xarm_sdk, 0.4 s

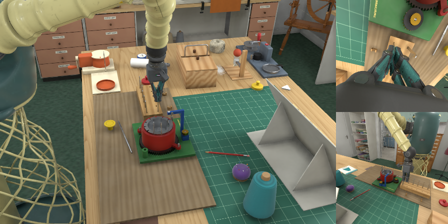R 649 -116 116, 0 0 -100, -98 18 0, 2. Base. Camera 219 -1276 919, 31 75 -58, 92 -38 0
arm.set_servo_cartesian([649.3, -115.9, 116.3, -179.8, 0.1, -100.1])
arm.set_gripper_position(14)
base.move(0.0, 0.0, 0.0)

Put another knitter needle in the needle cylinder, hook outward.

arm.set_servo_cartesian([648.9, -116.6, 194.1, -180.0, 0.0, -100.1])
arm.set_gripper_position(0)
base.move(0.0, 0.1, 0.0)
